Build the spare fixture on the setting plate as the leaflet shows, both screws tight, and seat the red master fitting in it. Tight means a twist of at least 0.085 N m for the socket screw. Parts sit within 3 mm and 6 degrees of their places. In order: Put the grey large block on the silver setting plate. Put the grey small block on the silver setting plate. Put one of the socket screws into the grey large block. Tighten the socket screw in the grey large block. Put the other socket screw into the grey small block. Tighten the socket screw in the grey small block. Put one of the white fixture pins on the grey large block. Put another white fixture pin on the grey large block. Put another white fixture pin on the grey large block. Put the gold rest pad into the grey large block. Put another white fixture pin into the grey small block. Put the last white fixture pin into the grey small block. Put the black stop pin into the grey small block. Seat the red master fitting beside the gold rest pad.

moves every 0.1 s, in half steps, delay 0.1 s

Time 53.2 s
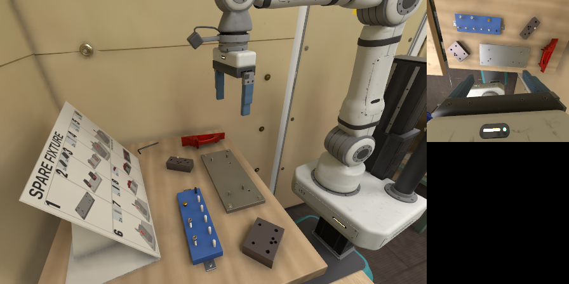C532 R510552373499600500454500589110e601497395

hold
R502504496500506500500
R503510490500516500500
R509524475500536500500
R512538461500558500500
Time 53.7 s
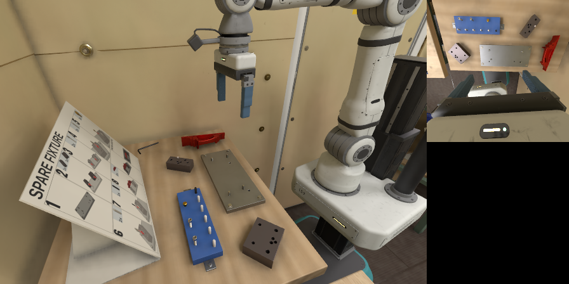C532 R510553372499600500460500592110e601497395

R517550447500576500500
R519558439500588500500
R518562437500594500500
R518564435500596500500
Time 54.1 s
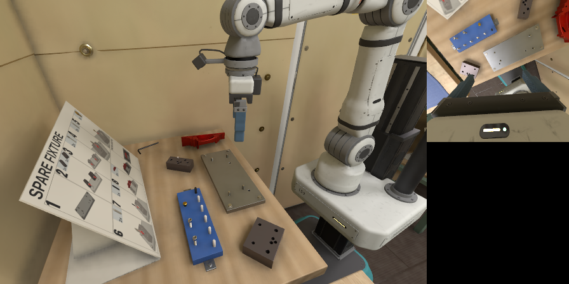C532 R514565359500600500521500598110e601497393

R520564435500596500500
R520562435500596500500
R520562437500598500500
R520562435498598500500
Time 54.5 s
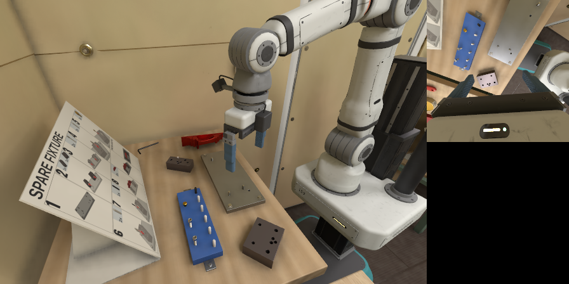C532 R518576348500600501571499570110e599497391

R520564435498596502500
R520562435500596502500
R520562437500596500500
R520562437498594500500
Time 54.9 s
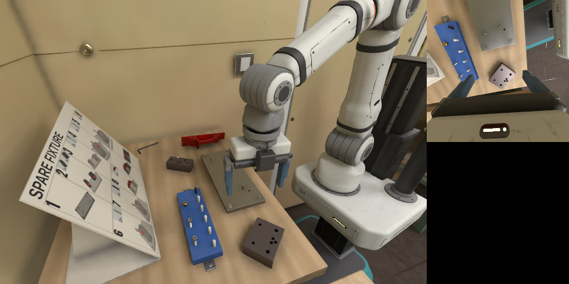C532 R523591333500600501600500502110e593499384

R517558443498584500500
R515552451500570500500
R510546467500550500500
R507540482500530502500
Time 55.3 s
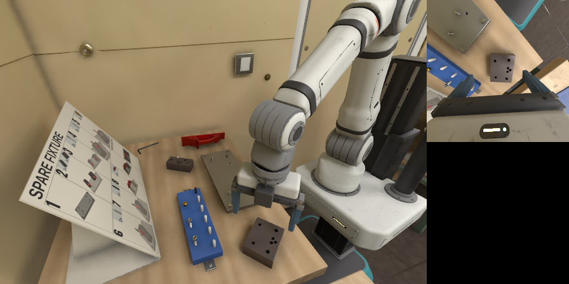C532 R526602323500600501589500454110e589501378

R504530492498514500500
R500518496
R498508500
R500502502
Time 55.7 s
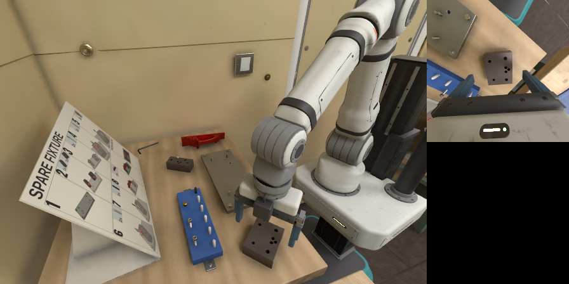C532 R526606322500600500586500449110e587502377

hold
hold
R500502500
R504510500
R506520500502500502500
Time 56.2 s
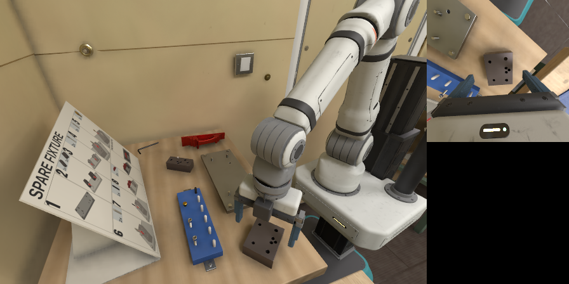C532 R526607323500600500586500449110e587502377

R508532500
R506540500
R504540502
R502532502
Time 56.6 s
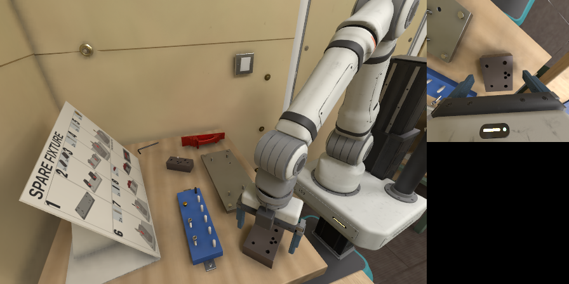C532 R528613323500600501586501449110e586502375

R500520500
R500512500
hold
hold
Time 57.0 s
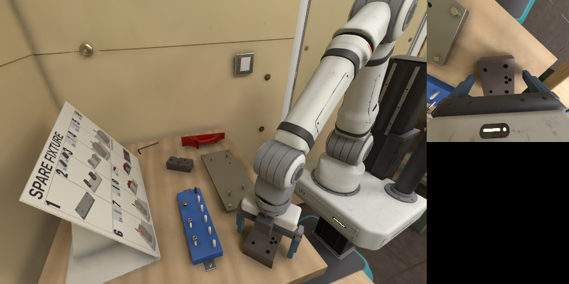C532 R528617323500600501586501449110e584503373

R500500500500502500460
R500500500500502500460
R500500500500500500460
R500498500500500500460
R500498500500500500464
